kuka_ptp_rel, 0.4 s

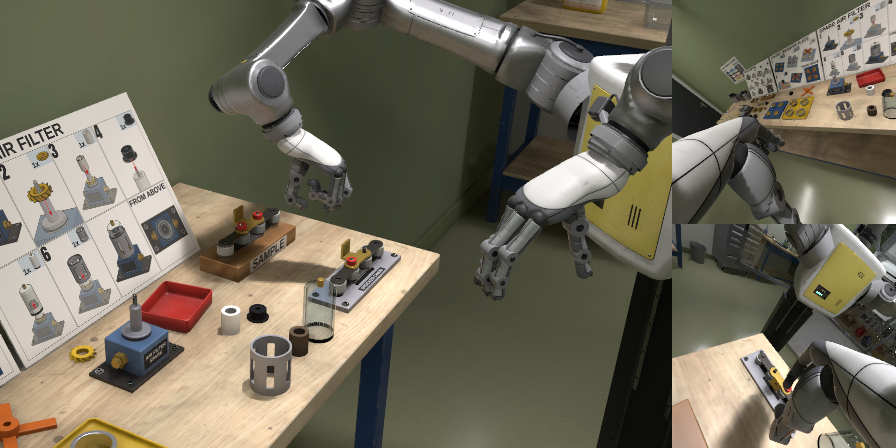R joints 100 59 -111 83 -38 87 52, 550 -217 122, 4 -4 -100, -91 40 -6, 13, tips 16 30 122, 18 71 123, 7 47 79, -11 44 70. L joints 57 87 -18 123 -95 93 -131, 480 304 276, 0 0 -100, -100 0 0, 104, tips 9 10 133, 25 -112 135, 6 -113 135, -11 -113 131. Torso joints 704. Base. Camera 1016 1026 745, -34 -83 -44, -94 35 6

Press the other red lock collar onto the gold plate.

R: PTP_REL {A1 -0.22, A2 7.39, A3 -2.83, A4 -1.10, A5 2.78, A6 -9.68, A7 11.82}
R: SET_middle({middle_x -0.5, middle_y -0.1, middle_z 0.9})
R: SET_ring({ring_x 0.0, ring_y 0.0, ring_z 1.3})
L: PTP_REL {A1 -0.03, A2 -0.05, A3 -0.05, A4 0.03, A5 -0.08, A6 -0.02, A7 0.03}
